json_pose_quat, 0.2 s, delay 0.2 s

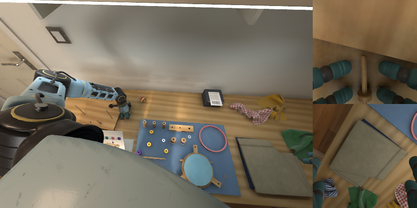R 378 -440 323, 0 0 -100, 50 87 0, 112, tips 19 -66 131, 19 66 131, -19 66 131, -19 -66 131. L 365 412 -7, 0 0 -100, 84 55 -1, 28, tips 19 22 109, 19 -22 109, -19 -22 109, -19 22 109. Base. Head 29 57. Camera 114 33 750, 47 26 -84, 48 -88 0
{"right": {"position": [0.378, -0.440, 0.323], "rotation": [0.001, 0.257, 0.966, 0.002], "gripper": 0.112, "thumb": [0.019, -0.066, 0.131], "index": [0.019, 0.066, 0.131], "middle": [-0.019, 0.066, 0.131], "ring": [-0.019, -0.066, 0.131]}, "left": {"position": [0.365, 0.412, -0.007], "rotation": [0.001, -0.476, -0.879, 0.003], "gripper": 0.028, "thumb": [0.019, 0.022, 0.109], "index": [0.019, -0.022, 0.109], "middle": [-0.019, -0.022, 0.109], "ring": [-0.019, 0.022, 0.109]}, "base": [0.000, 0.000, 0.000], "head": [0.500, 1.000]}

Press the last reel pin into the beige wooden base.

{"right": {"position": [0.378, -0.440, 0.322], "rotation": [0.002, 0.257, 0.966, 0.003]}, "left": {"position": [0.365, 0.412, -0.008], "rotation": [0.000, -0.476, -0.879, 0.002], "gripper": 0.018, "thumb": [0.019, 0.017, 0.109], "index": [0.019, -0.017, 0.109], "middle": [-0.019, -0.017, 0.109], "ring": [-0.019, 0.017, 0.109]}, "head": [0.499, 0.998]}
